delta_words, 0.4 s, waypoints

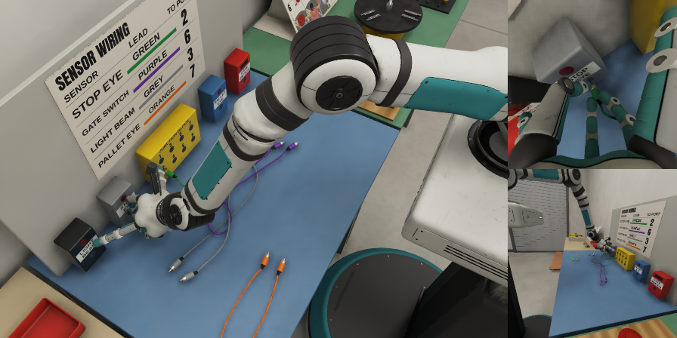R -279 897 500, -62 70 35, 61 71 -34, 18, tips 0 -16 146, 113 -37 129, 11 13 147, -11 13 147, -112 -36 130. Base. Camera 958, -1 82 58, 100 1 0

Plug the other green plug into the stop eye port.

R left 4 away 4 tipaway 0 close 15t500500500i500500500m481496492r518497493l500500500 B500500500
